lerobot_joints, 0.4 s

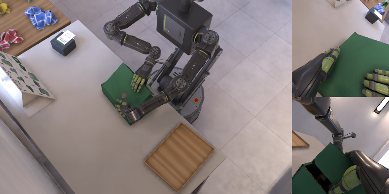R joints 79 12 -101 121 0 -92 96, 452 90 926, 57 18 -80, 76 24 60, 95, tips 16 -7 124, 21 105 124, 4 102 125, -12 99 121, -28 100 105. L joints 79 14 -71 28 110 -98 -1, 538 103 891, -81 -26 -52, -56 61 56, 29, tips 55 -104 75, 27 -143 97, 5 -153 102, -18 -144 97, -40 -122 86. Torso joints 357. Base. Camera 1124 794 2506, -36 -35 -87, -72 70 1
{"right_j1.pos": 79.0, "right_j2.pos": 11.6, "right_j3.pos": -100.5, "right_j4.pos": 120.9, "right_j5.pos": 0.2, "right_j6.pos": -91.9, "right_j7.pos": 95.9, "right_grip.pos": 99, "right_thumb_x.pos": 16.1, "right_thumb_y.pos": -6.7, "right_thumb_z.pos": 124.2, "right_index_x.pos": 21.2, "right_index_y.pos": 104.8, "right_index_z.pos": 124.5, "right_middle_x.pos": 4.3, "right_middle_y.pos": 101.9, "right_middle_z.pos": 125.5, "right_ring_x.pos": -12.4, "right_ring_y.pos": 98.7, "right_ring_z.pos": 121.5, "right_little_x.pos": -27.6, "right_little_y.pos": 100.0, "right_little_z.pos": 104.6, "left_j1.pos": 78.9, "left_j2.pos": 13.8, "left_j3.pos": -71.0, "left_j4.pos": 28.5, "left_j5.pos": 110.1, "left_j6.pos": -98.3, "left_j7.pos": -1.0, "left_grip.pos": 31, "left_thumb_x.pos": 55.4, "left_thumb_y.pos": -103.8, "left_thumb_z.pos": 74.8, "left_index_x.pos": 26.8, "left_index_y.pos": -143.2, "left_index_z.pos": 96.8, "left_middle_x.pos": 4.6, "left_middle_y.pos": -153.2, "left_middle_z.pos": 101.7, "left_ring_x.pos": -17.5, "left_ring_y.pos": -144.4, "left_ring_z.pos": 97.2, "left_little_x.pos": -39.7, "left_little_y.pos": -122.4, "left_little_z.pos": 85.6, "t1.pos": 357.3, "forward.pos": 0.0, "left.pos": 0.0, "turn_left.pos": 0.0}

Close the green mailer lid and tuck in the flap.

{"right_j1.pos": 78.9, "right_j2.pos": 11.8, "right_j3.pos": -99.6, "right_j4.pos": 120.8, "right_j5.pos": 2.6, "right_j6.pos": -91.5, "right_j7.pos": 95.2, "right_grip.pos": 27, "right_thumb_x.pos": 16.5, "right_thumb_y.pos": 41.9, "right_thumb_z.pos": 121.8, "right_index_x.pos": 20.4, "right_index_y.pos": 74.3, "right_index_z.pos": 128.6, "right_middle_x.pos": 4.3, "right_middle_y.pos": 88.1, "right_middle_z.pos": 126.3, "right_ring_x.pos": -12.4, "right_ring_y.pos": 97.0, "right_ring_z.pos": 121.5, "right_little_x.pos": -27.7, "right_little_y.pos": 98.0, "right_little_z.pos": 106.1, "left_j1.pos": 78.8, "left_j2.pos": 13.7, "left_j3.pos": -71.0, "left_j4.pos": 28.4, "left_j5.pos": 110.1, "left_j6.pos": -98.8, "left_j7.pos": -1.3, "left_grip.pos": 28, "left_thumb_x.pos": 55.5, "left_thumb_y.pos": -104.2, "left_thumb_z.pos": 75.0, "left_index_x.pos": 26.9, "left_index_y.pos": -137.7, "left_index_z.pos": 103.0, "left_middle_x.pos": 4.6, "left_middle_y.pos": -153.1, "left_middle_z.pos": 101.9, "left_ring_x.pos": -17.4, "left_ring_y.pos": -144.4, "left_ring_z.pos": 97.2, "left_little_x.pos": -40.0, "left_little_y.pos": -121.6, "left_little_z.pos": 85.7, "t1.pos": 357.3, "forward.pos": 0.0, "left.pos": -0.1, "turn_left.pos": 0.0}
